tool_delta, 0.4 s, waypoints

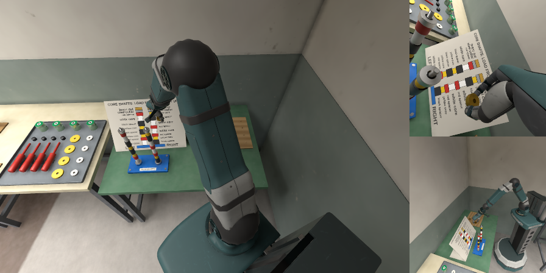R -216 630 616, 13 98 12, -69 0 73, 14, tips 16 26 124, 16 65 125, 7 45 63. Base. Head -36 52. Camera 1645, 0 78 62, 100 0 0

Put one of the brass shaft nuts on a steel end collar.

R614528422496500476486t501513497i502485496m500500500 B500500500
